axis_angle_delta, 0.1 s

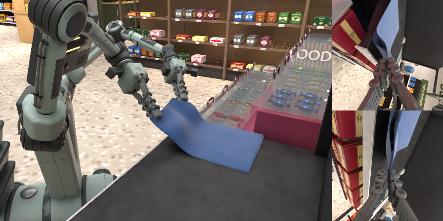R 375 -243 1028, 32 -78 -54, 41 -40 82, 2. L 489 -132 1021, -7 -93 -37, 36 -36 86, 2. Camera 243 -920 1350, 21 89 -41, 97 -24 -1

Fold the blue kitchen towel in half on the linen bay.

right position: -0.7 0.7 -2.1; rotation: -0.70 -0.72 0.00 4.0; gripper: 0.0
left position: -0.8 0.8 -2.1; rotation: -0.74 -0.68 0.00 5.6; gripper: 0.0
